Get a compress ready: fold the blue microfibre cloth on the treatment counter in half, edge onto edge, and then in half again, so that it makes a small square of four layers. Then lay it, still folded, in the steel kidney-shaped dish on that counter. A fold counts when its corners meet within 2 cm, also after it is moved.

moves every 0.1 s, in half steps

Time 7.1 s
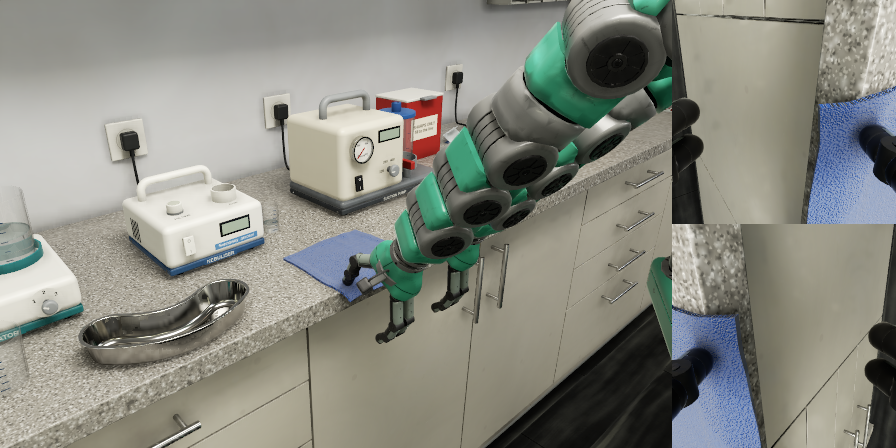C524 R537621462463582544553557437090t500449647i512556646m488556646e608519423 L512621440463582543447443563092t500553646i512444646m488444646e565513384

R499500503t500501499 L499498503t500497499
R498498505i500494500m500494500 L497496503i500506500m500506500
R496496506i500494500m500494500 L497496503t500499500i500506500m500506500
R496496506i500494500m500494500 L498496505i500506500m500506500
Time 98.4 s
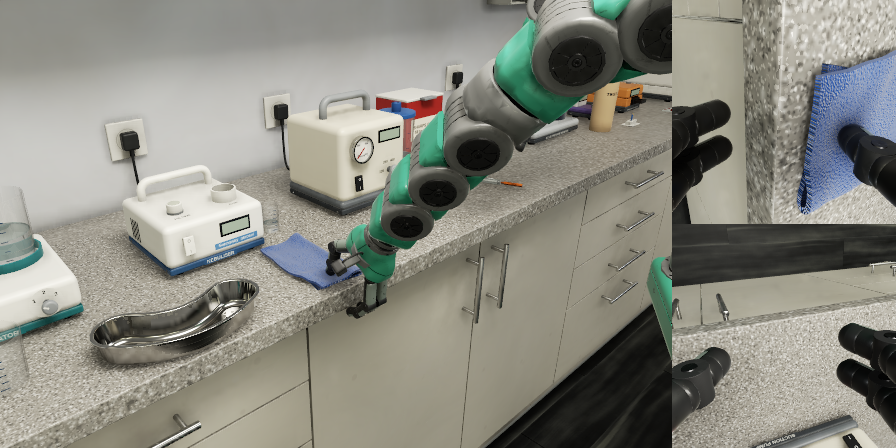C524 R583570502474594478428466439062t500460646i512539647m488539647e655479496 L503618450463582544447442563062t500540645i512461647m488461646e561514392

L503502497
L509502490
L513502484
L516502481
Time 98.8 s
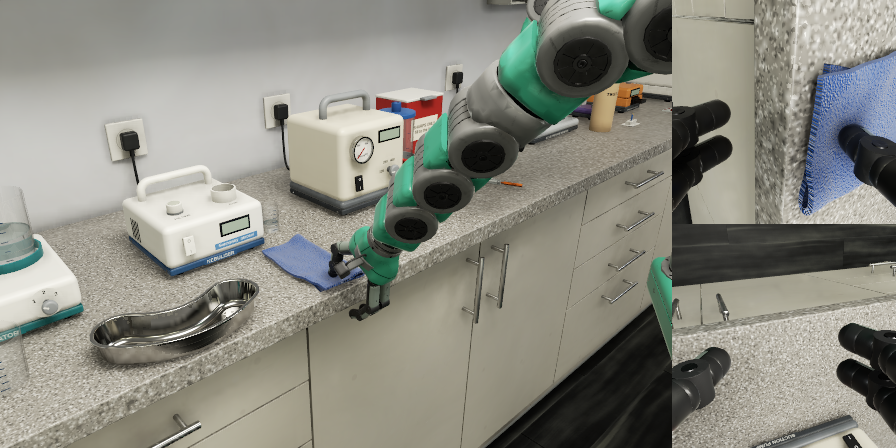C524 R583570502474594478428466439062t500460646i512539647m488539647e655479496 L504618448462582544447442562062t500541645i512461647m488461646e561514390

L516502481t500499501
L516502481499500498500
L514502482
L512502482t500497500
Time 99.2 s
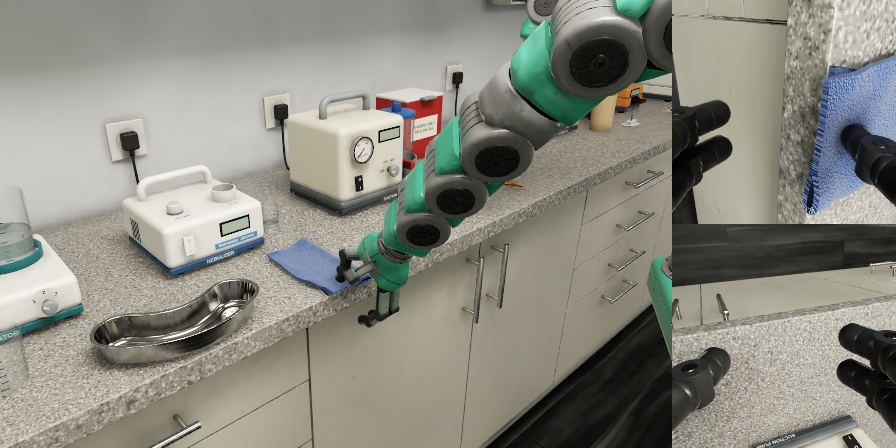C524 R583570502474594478428466439062t500460646i512539647m488539647e655479496 L508619444463582544447443562064t500542646i512461647m488461646e563513387

L510500487
hold
Lt500496499
L500502500t500496499
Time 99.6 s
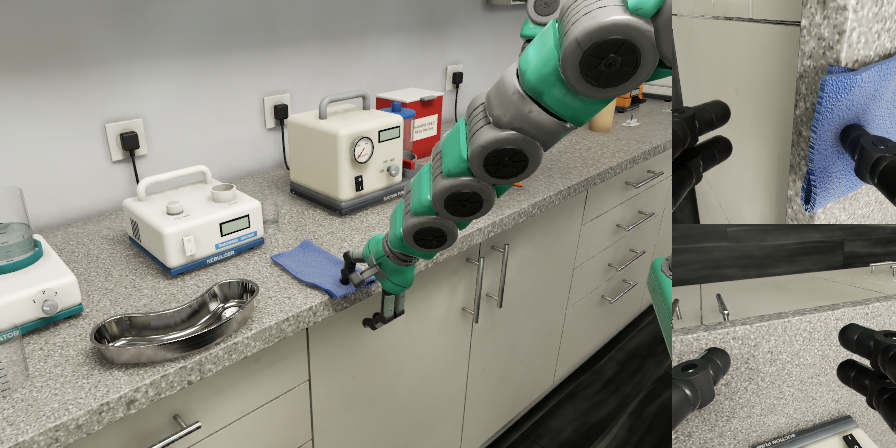C524 R583570502474594478428466439062t500460646i512539647m488539647e655479496 L509619442463582544447443562063t500541646i512461647m488461646e564513385

Lt500496499
L500498500t500496500
L498490501t500496500
L498488501t500496500
hold
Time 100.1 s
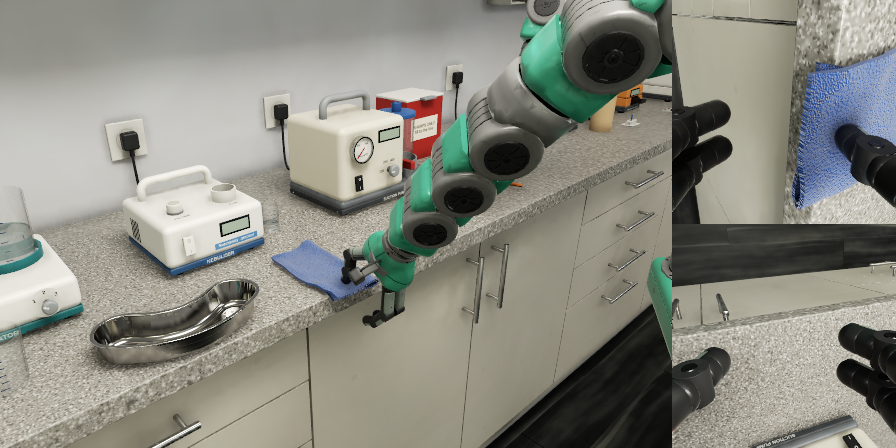C524 R583570502474594478428466439062t500460646i512539647m488539647e655479496 L509617442463582544447443563060t500538645i512461647m488461646e565512385

Lt500501500
Lt500502500
Lt500503500
L498500501t500494500i500506500m500506500
L495498504t500488500i500511500m500511500
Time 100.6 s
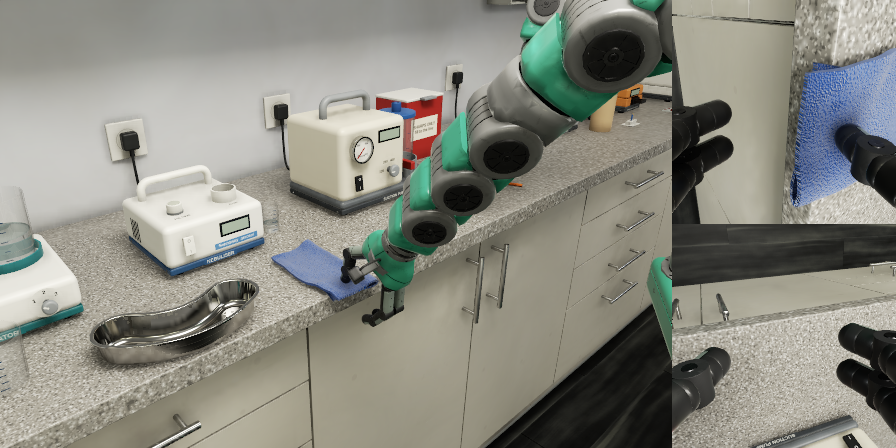C524 R583570502474594478428466439062t500460646i512539647m488539647e655479496 L509617443463582544447443563056t500537645i512463647m488464646e565512385

L491498505i500512500m500512500
L491498505t500498500i500502500m500502500
L492498507t500490497i500508498m500508498
L492498507t500497500i500504500m500504500
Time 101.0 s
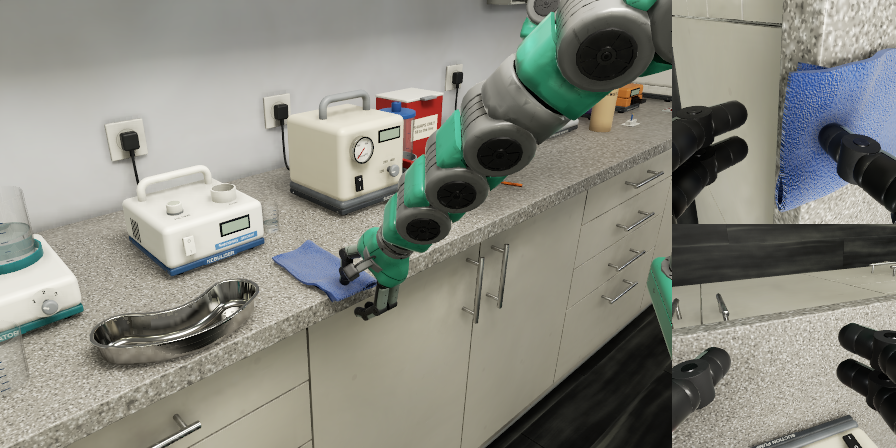C524 R583570502474594478428466439062t500460646i512539647m488539647e655479496 L507617444463582544447443563037t500527644i512473646m488473646e564512387

L492498507t500493499i500506499m500506499
L492500507t500501501i500500501m500500501
L491500510t500496500i500503500m500502500
L491498510t500502501i500499501m500499501
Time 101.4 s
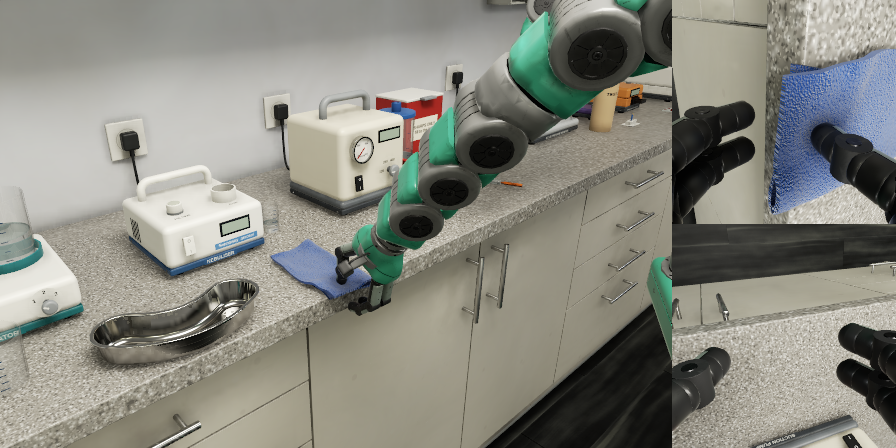C524 R583570502474594478428466439062t500460646i512539647m488539647e655479496 L505616446463582544447443563031t500524645i512476646m488476646e563512388

L492498507t500503501
L495500504i500499500
Lt500503501
hold
hold
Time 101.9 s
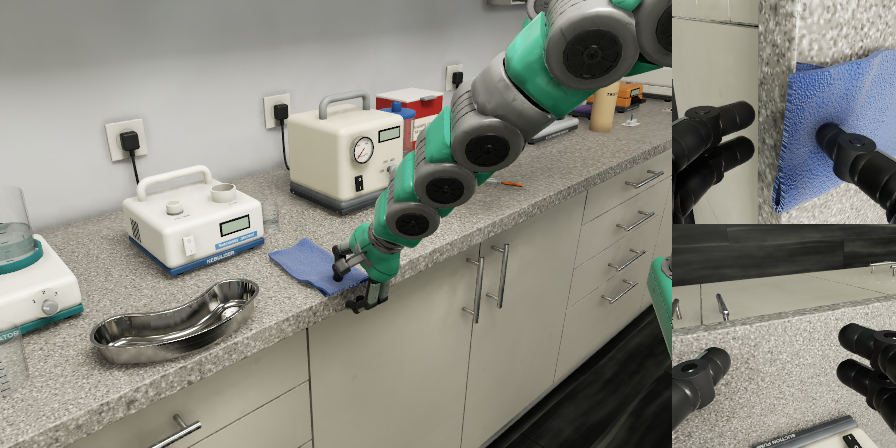C524 R583570502474594478428466439062t500460646i512539647m488539647e655479496 L504616446463582544447443563035t500527646i512475646m488475647e562512389

L500502500501500502500
L500508500
L501512502
L501510502t500499499
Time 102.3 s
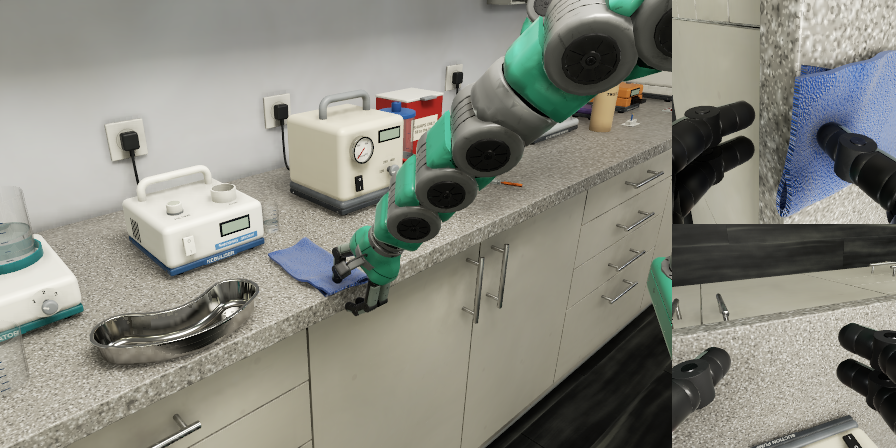C524 R583570502474594478428466439062t500460646i512539647m488539647e655479496 L504617447462581544447442562036t500528646i512475646m488475647e562513389

L504508499
L506506493t500498499
L509504490t500496500
L510504487
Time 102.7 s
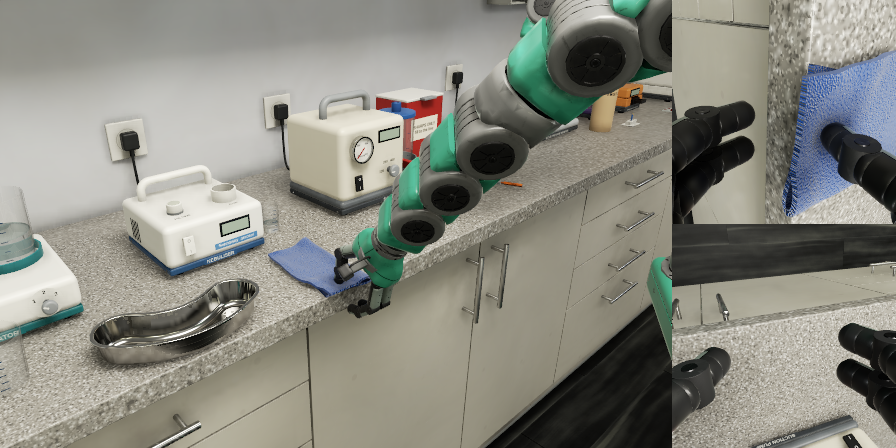C524 R583570502474594478428466439062t500460646i512539647m488539647e655479496 L505618445462581544447442562038t500530646i512475646m488475647e562513388

L509504490t500494499
Lt500492499
hold
Lt500491498
Lt500490498
L499498498500500500500t500490498
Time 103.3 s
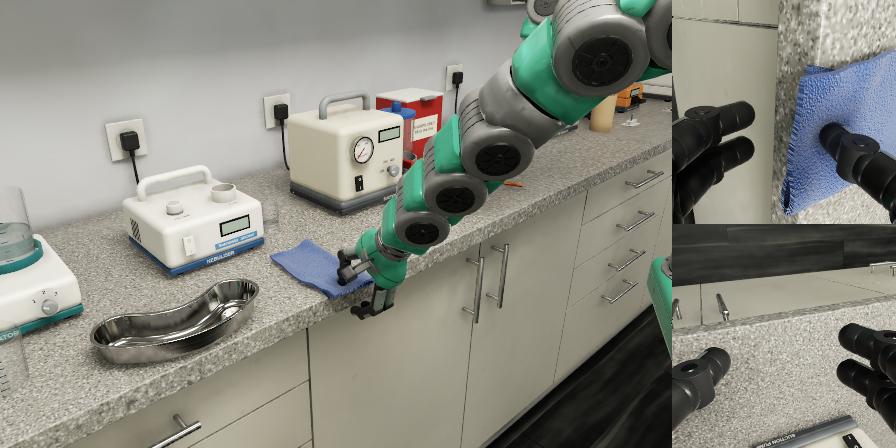C524 R583570502474594478428466439062t500460646i512539647m488539647e655479496 L506618444462581544447442562037t500529646i512475646m488475647e563513386

L501486497503500503500t500490498
L500484496509500507500
L500490496516500513500t500495499
L500502496520500518500t500502501
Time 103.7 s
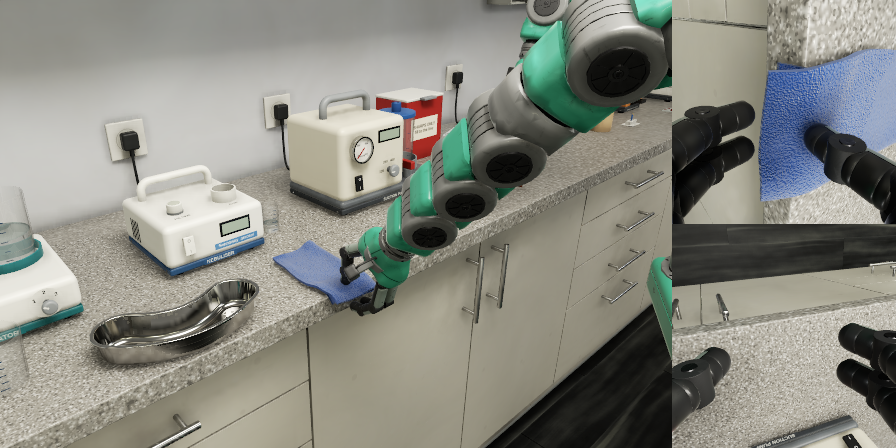C524 R583570502474594478428466439062t500460646i512539647m488539647e655479496 L506615444458576549451435558028t500520644i512475646m488475647e564515379

L502508495522500519500t500506501
L503504497519500516500t500506501
hold
hold
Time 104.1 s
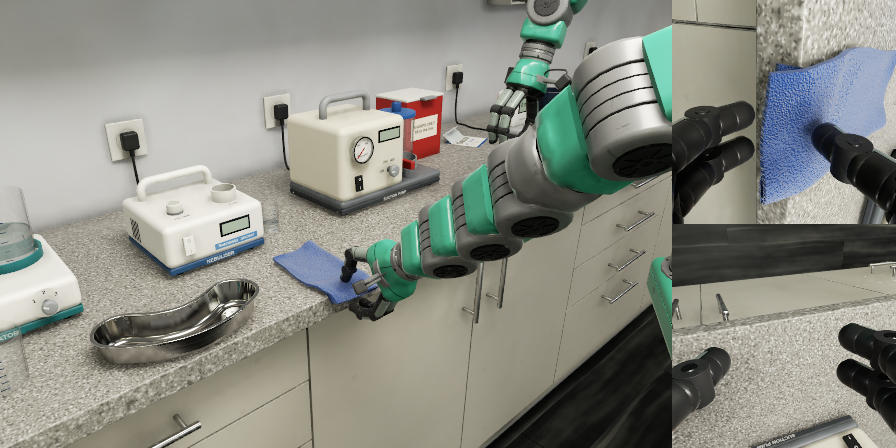C524 R583570502474594478428465439062t500460646i512539647m488539647e655479496 L506615443450565558458424550033t500525645i512475646m488475647e563526364

hold
hold
L501504502502500499500
L499506503503502501500
L496504506
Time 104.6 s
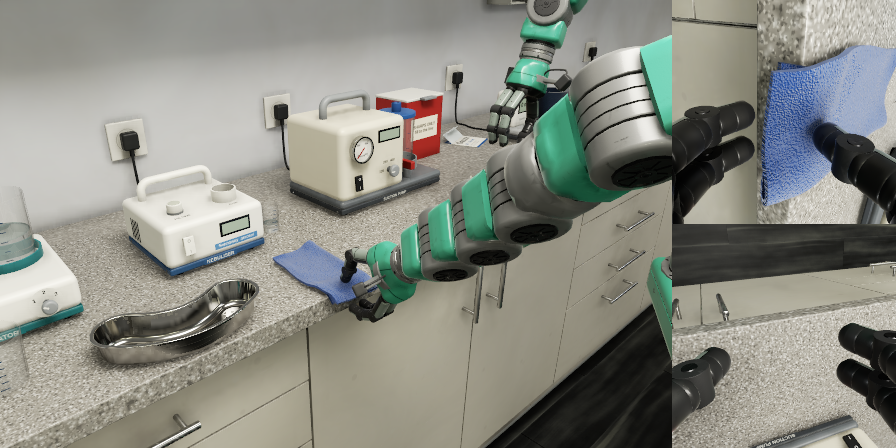C524 R583570502474594478428466439062t500460646i512539647m488539647e655479496 L506616444451564559458423549033t500525645i512475646m488475647e562527363

L493502509500500500500
L492498512
L494494511
L495490508
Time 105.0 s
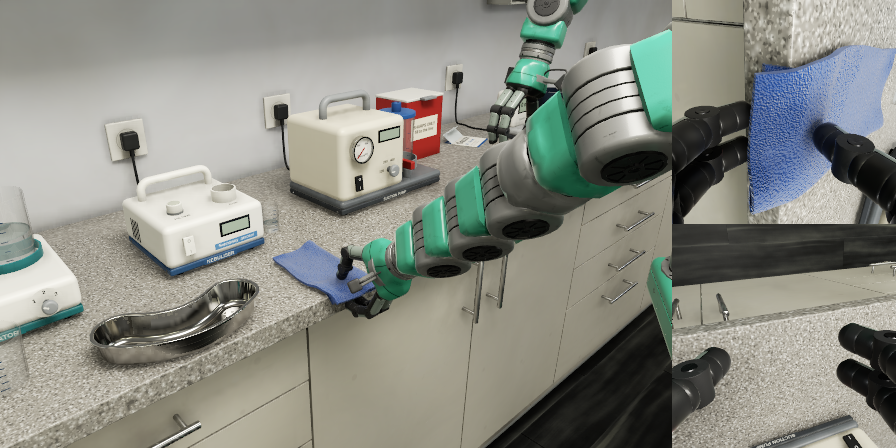C524 R583570502474594478428466439062t500460646i512539647m488539647e655479496 L505615446451564559458423549033t500525645i512475646m488475647e561527365

L495488504
hold
hold
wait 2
L500498500t500496500i500505500m500505500
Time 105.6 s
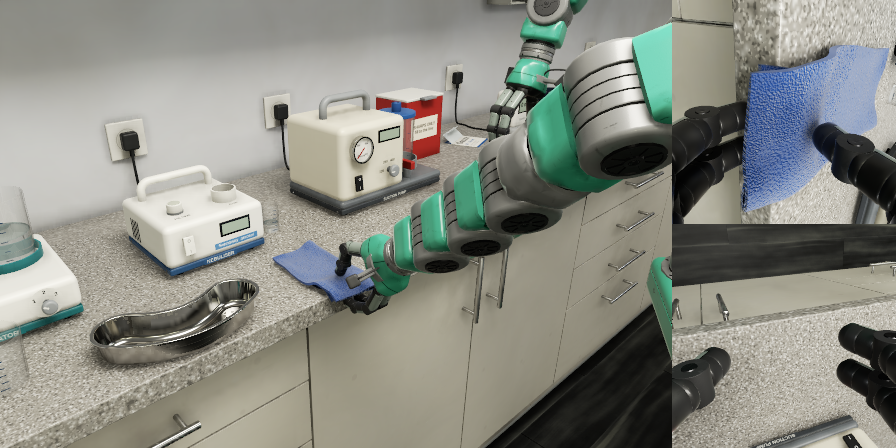C524 R583570502474594478428466439062t500460646i512539647m488539647e655479496 L504614446451564559458423549033t500525645i512475646m488475647e562526366

L500496500
Lm500505500
L502500499t500496500i500505500m500505500
L501500497t500496500i500505500m500505500
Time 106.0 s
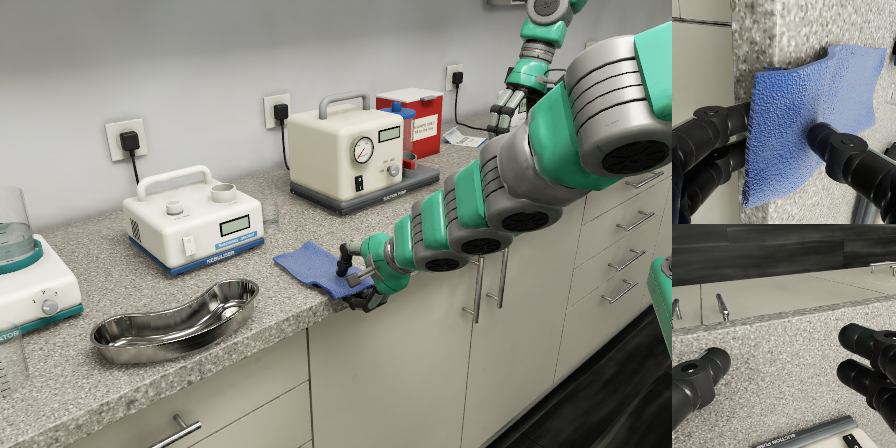C524 R583570502474594478428466439062t500460646i512539647m488539647e655479496 L504614446451564559458423549024t500521645i512480646m488480647e562525366

L501500497i500505500m500505500
L501500497t500496501i500505500m500506500
Lt500496501i500505500m500505500
L503500497t500496500i500505500m500506500
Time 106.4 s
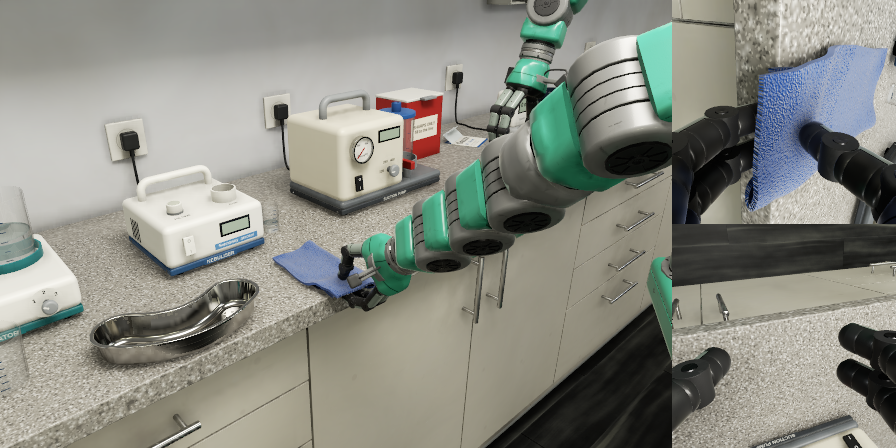C524 R583570502474594478428466439062t500460646i512539647m488539647e655479496 L505614446451564559458423549014t500517646i512486647m488486647e562525365

Lt500494500i500505500m500506500
Lt500494500i500505500m500506500
Lt500495500i500505500m500506500
Lt500494500i500505500m500506500
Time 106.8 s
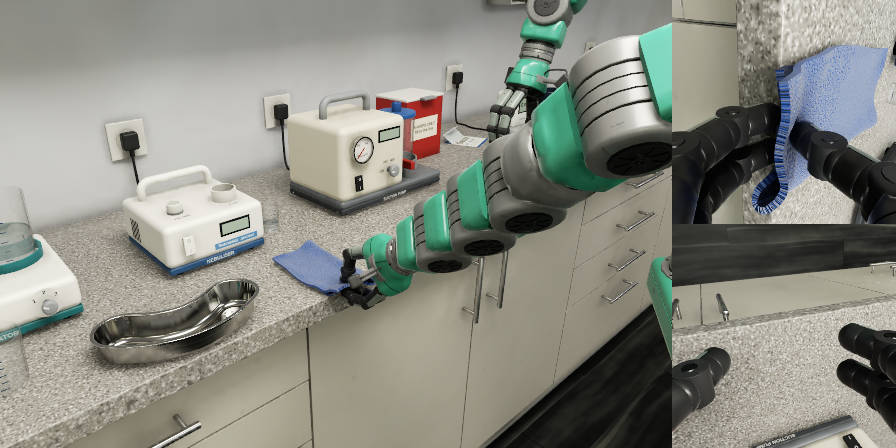C524 R583570502474594478428466439062t500460646i512539647m488539647e655479496 L505614445451564559458423549003t500511646i512491647m488492647e562525365

Lt500494499i500506499m500507499
Lt500493499i500506499m500507499
Lt500498498i500507499
Li500507499m500504498
Lt500491496i500506497m500508496
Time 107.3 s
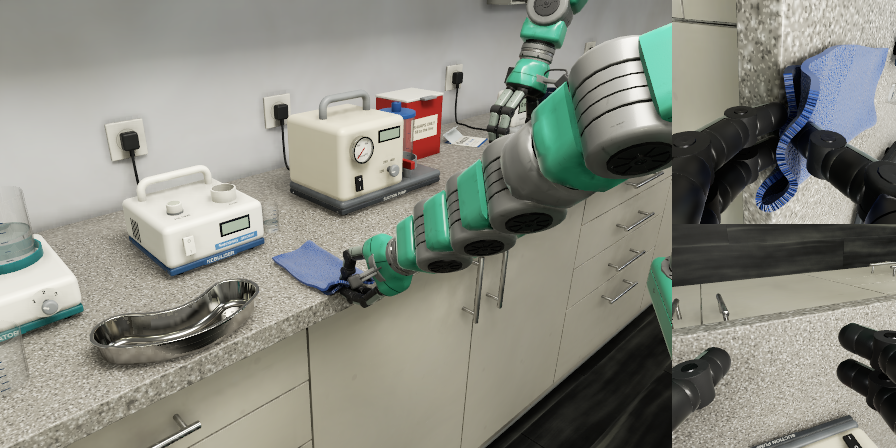C524 R583570502474594478428466439062t500460646i512539647m488539647e655479496 L505614445451564559458423549001t500512647i512494648m488494648e562525365

Lt500481492i500511494m500514493
Lt500473486i500516490m500519490
Lt500472485i500519490m500521489
Li500518490
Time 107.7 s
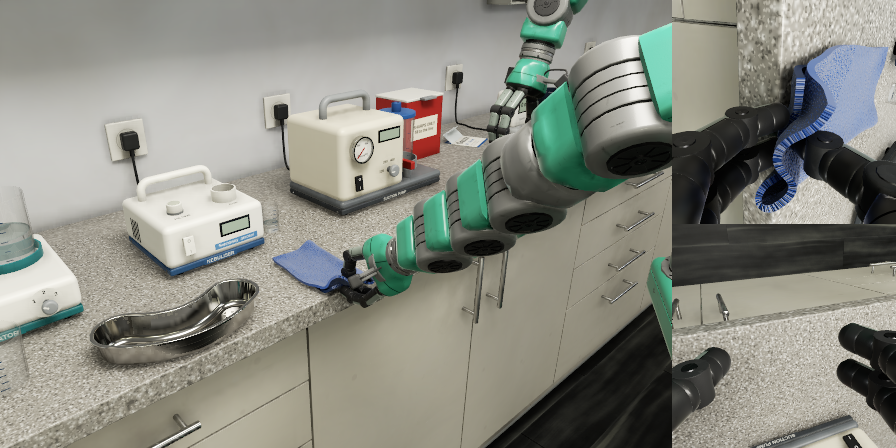C524 R583570502474594478428466439062t500460646i512539647m488539647e655479496 L505614445451564559458423549000t500509646i512495647m488495648e562525365

hold
hold
L492480507491500493500
L482458520481500484500
L473442530475498480500
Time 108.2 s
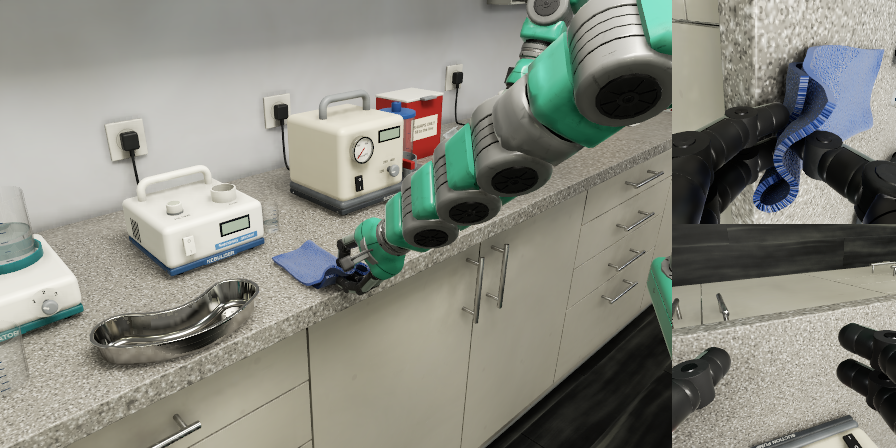C524 R583570502474594478428466439062t500460646i512539647m488539647e655479496 L503608448456573553453431555000t500509646i512495647m488495648e564516374

L469444538472498477500e515416644
L466450541472500477500e504444638
L463458544472500477500e491470626
L466464545475500480500
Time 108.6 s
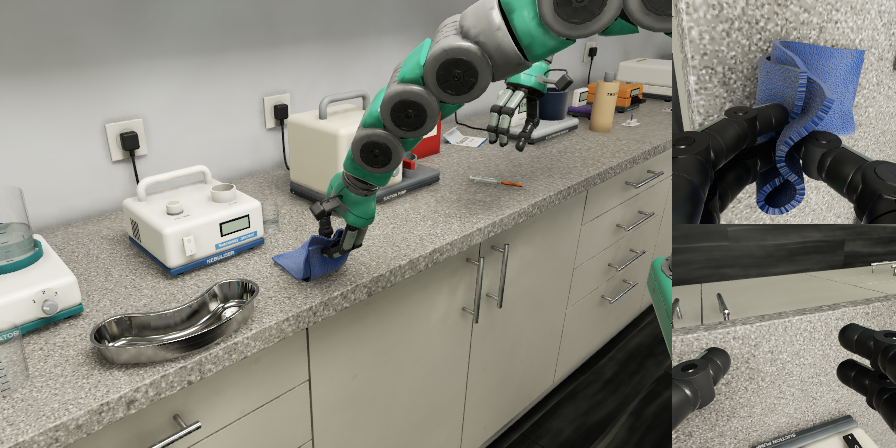C524 R583570502474594478428466439062t500460646i512539647m488539647e655479496 L496599456469588536443453567000t500508646i512495647m488495648e565503403

L469472538478500481500t500475486
L481482522487500488500
L492496507
hold
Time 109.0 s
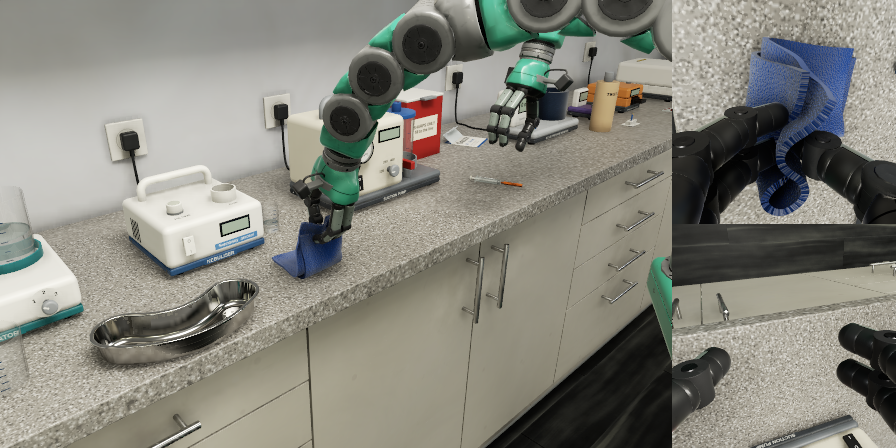C524 R583570502474594478428466439062t500460646i512539647m488539647e655479496 L493596460476593529440463570000t500508646i512495647m488495648e561504414

L500500500
hold
R498500501500498500500t500498500i500502500m500502500 L498498501
R490506497501492502500t500492500i500508500m500508500 L495492504
R478512493504484505500t500487500i500513500m500513500 L492484507
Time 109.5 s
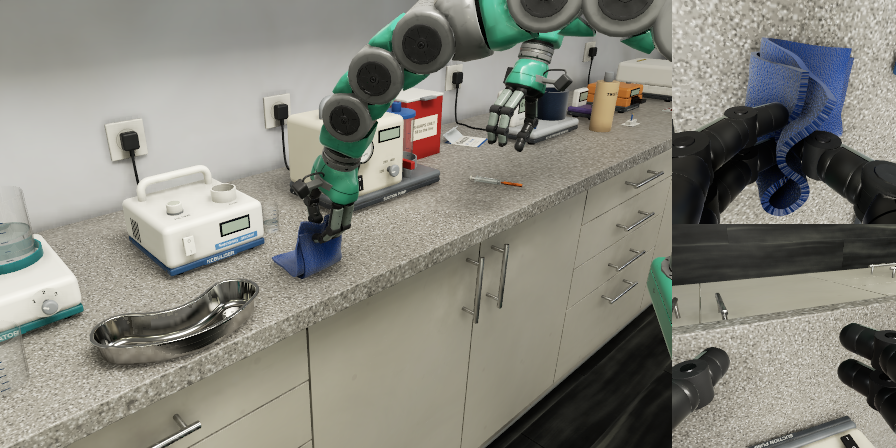C524 R582570502474594478429466438064t500459646i512540647m488540647e654479497 L493596460476593529440462570000t500508646i512495647m488495648e561504414

R470518490507480508500t500483500i500517500m500517500 L493472509
R468518489507480508500t500482500i500518500m500518500 L494462507
R468518489505478509500 L493450505
R469520491505478509500t500492499i500507499 L493440503
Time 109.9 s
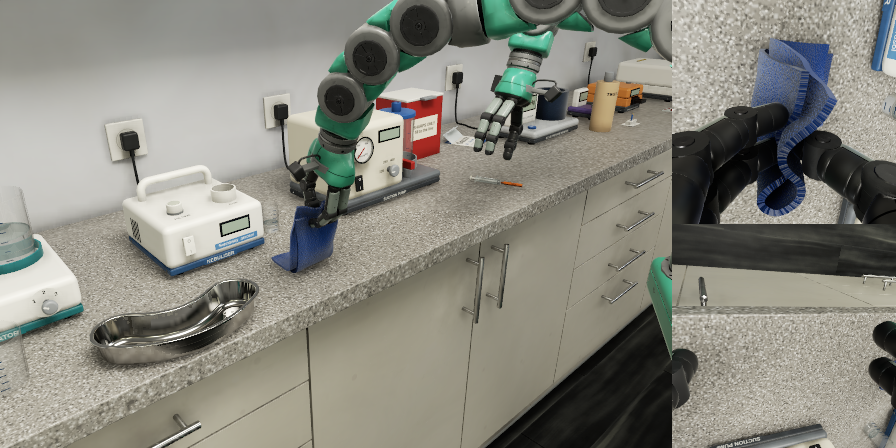C524 R575574500472593478442465426106t500438646i512561647m488561647e649481500 L491588462475593529440462570000t500508646i512495647m488495648e561502415

R469520491506478510500 L496436500498504501500
R469520491508478510500t500499500 L499438496497508503500
R468518489508478510500 L500440496496516506500
R468518489505478509500t500501500 L504444494494524507500
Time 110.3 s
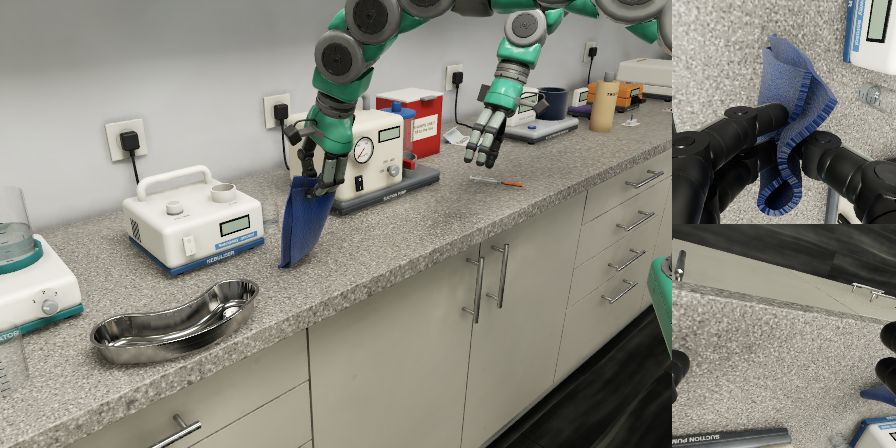C524 R569578498470593478457466416111t500435645i512563647m488563647e644484502 L491575461475593528445462575000t500508646i512494647m488495648e563497413

R469518491505478509500 L506454489493534509500
R469518491506478510500 L509464486489540511500
R469518491508478510500 L507478484486548514500
R469520491505478509500 L506490487485554517500
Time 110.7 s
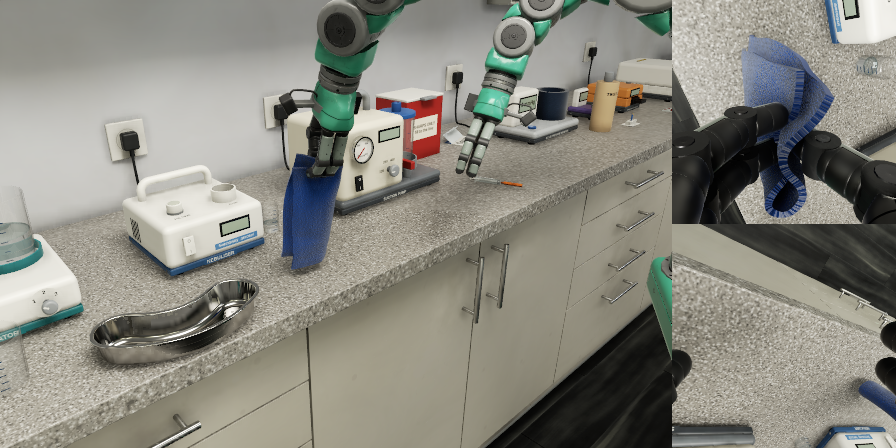C524 R562582496468592477474468409110t500436645i512563646m488563647e639487505 L492567459475593528472465589000t500508646i512495647m488495648e565493410

R468520489505478509500 L504498488484560519500
R468520489505478509500 L506498489484566519500
R469520491508478510500 L506500489483570522500
R469520491508480510500 L507502484482572524500
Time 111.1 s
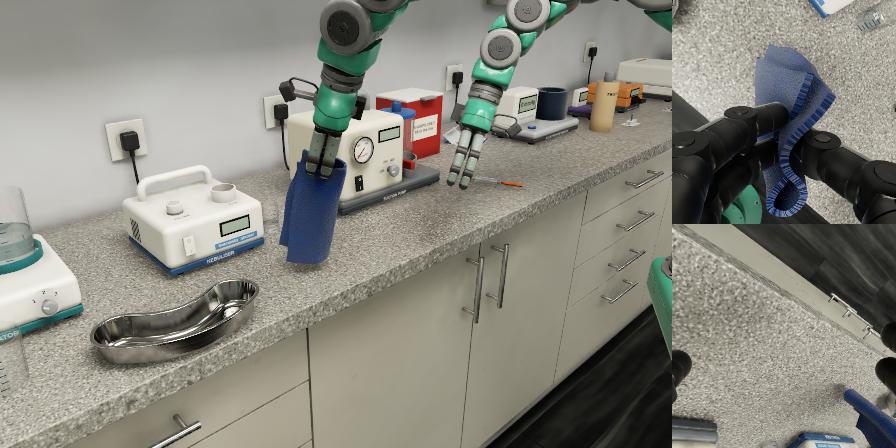C524 R555586494467591475491471405110t500436645i512563646m488563647e633490508 L493566456475592529519475595000t500508646i512495647m488495648e566492407

R468518489506480510500 L509502484482576526500
R470518488505478509500 L511500483483578528500
R470520490507478508500 L509498484483578532500
R469520491507478508500 L509498484484578536500
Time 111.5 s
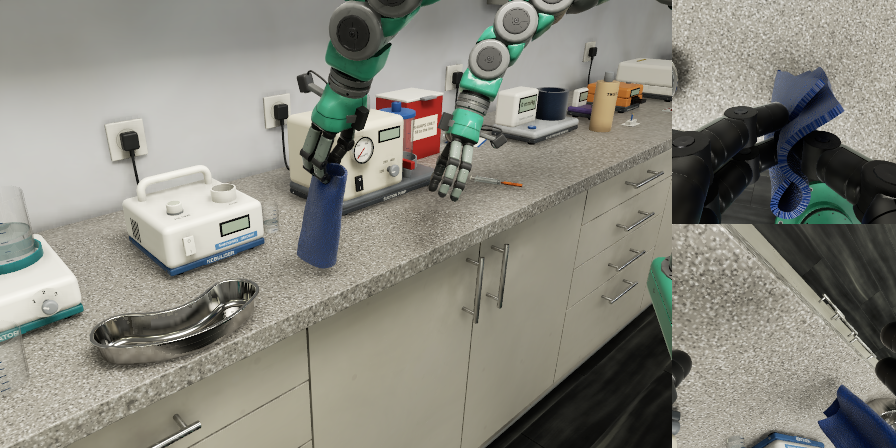C524 R548590491465590474507475403110t500436645i512563646m488563647e627494510 L495566453473591532570496571000t500508646i512495647m488496648e569490402

R469520491505478509500 L511502483485578538500
R468518489506478510500 L511502483485576540500
R468518489508478510500 L510502481484574543500
R467518491508478510500 L511504483484570543500
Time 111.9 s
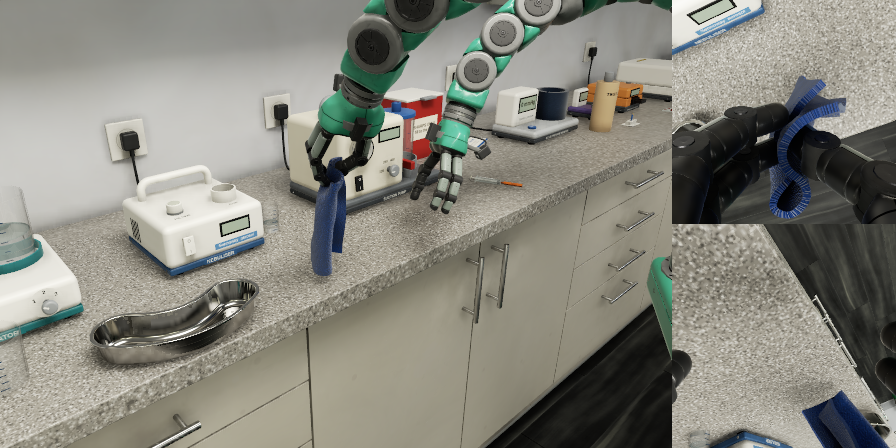C524 R542594489464589473525481405110t500436645i512563646m488563647e620499512 L497567449466586539594526524000t500508646i512495647m488496648e573490391

R467518491506478510500 L511506483484566543500e509514434
R467518491506478510500 L511506485484562543500
R468520489505478509500 L509504486485556540500
R469520491507480508500 L507506484485552540500
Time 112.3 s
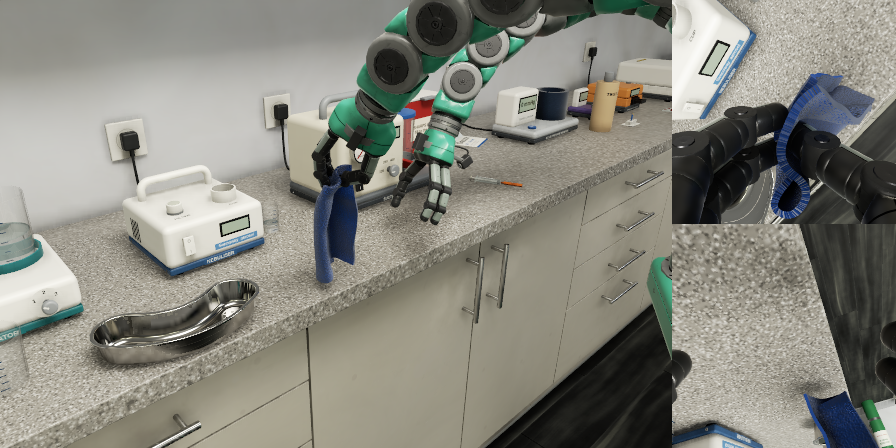C524 R535597488463588471539486409110t500436645i512563646m488563647e614504514 L499567447461580545584551484000t500508646i512495647m488496648e575493378

R470520488507480508500 L508506486487546537500
R468518489508478510500 L506504489490540534500
R469518491505478509500 L507506491491532527500
R469520491505478509500 L505504492492526523500
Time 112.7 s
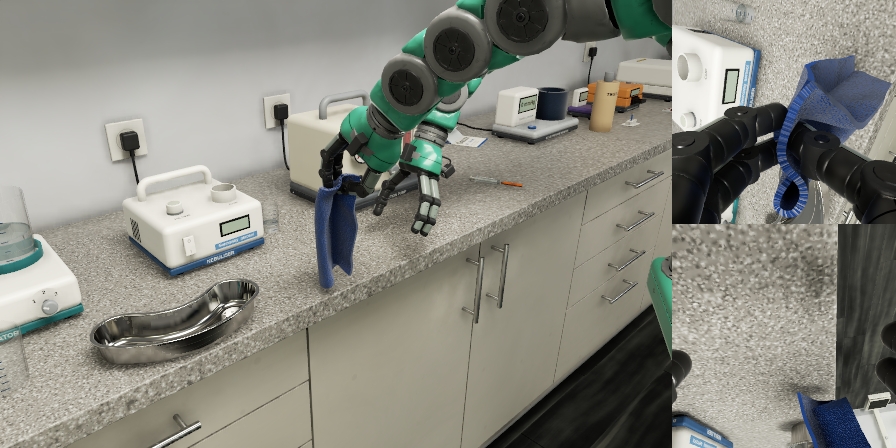C524 R528602485463587469555494417110t500436645i512563646m488563647e608509515 L501569444456573552556568453000t500508646i512495647m488496648e576497369

R471518492505480509500 L502502493494518517500
R476514492505484507500 L500502496495510510500
R485508495504490505500 L501502497498504505500
hold
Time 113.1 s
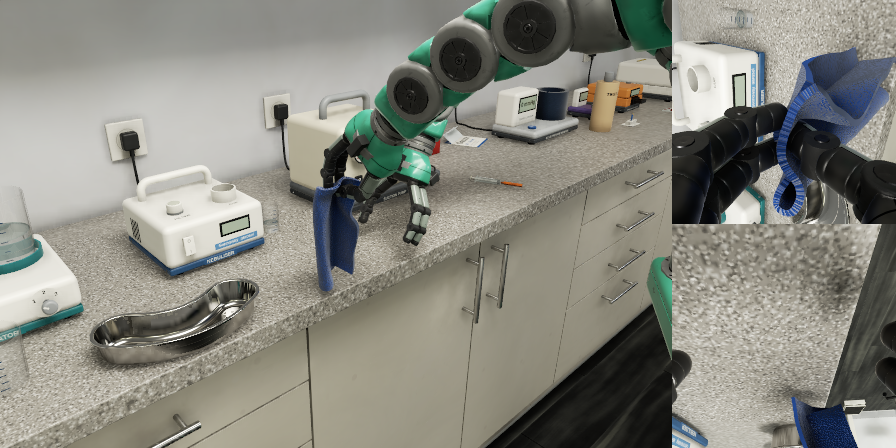C524 R523605483463587467565499424110t500436645i512563646m488563647e603513515 L501569443454571554546571446000t500508646i512495647m488496648e577498366

hold
hold
hold
hold
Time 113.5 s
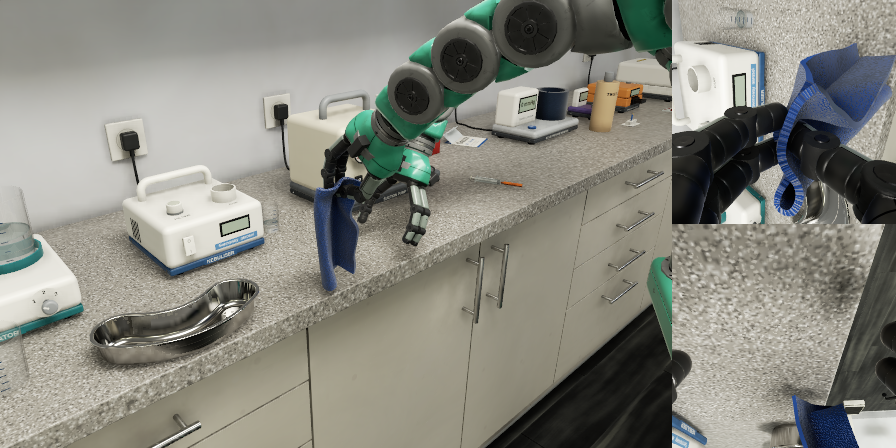C524 R523605483462587467565500424110t500436645i512563646m488563647e603513515 L501569443454571554546571446000t500508646i512495647m488496648e577498366

hold
hold
hold
hold
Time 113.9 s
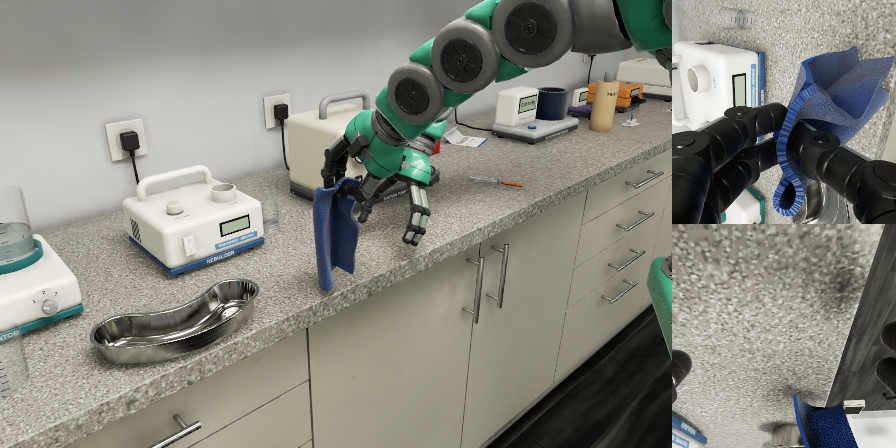C524 R523605483462587467565500424110t500436645i512563646m488563647e603513515 L501569443454571554546571446000t500508646i512495647m488496648e577498366

hold
hold
hold
hold
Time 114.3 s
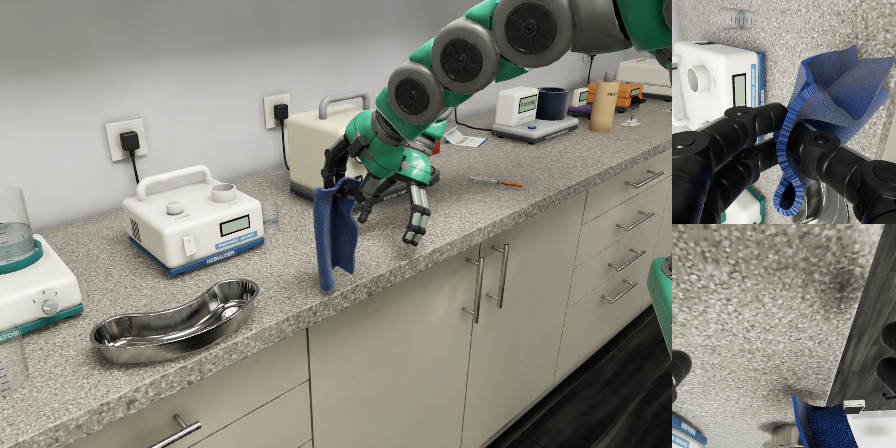C524 R523605483462587467565500424110t500436645i512563646m488563647e603513515 L501569443454571554546571446000t500508646i512495647m488496648e577498366

hold
hold
hold
hold
